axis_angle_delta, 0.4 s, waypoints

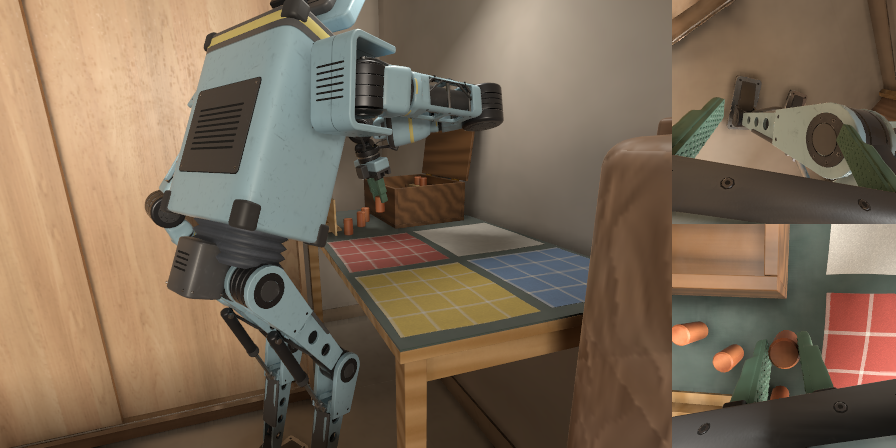R 310 -114 885, 26 -9 -96, -35 -94 -1, 26. L 93 234 463, 24 -43 -87, 9 -88 46, 110. Base. Camera -558 -711 1073, 72 65 -24, 66 -75 -6

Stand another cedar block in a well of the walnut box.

right position: 3.2 1.0 9.8; rotation: -0.06 0.03 -1.00 1.0; gripper: 1.7
left position: 0.0 0.0 0.0
base: 0.0 0.0 0.0
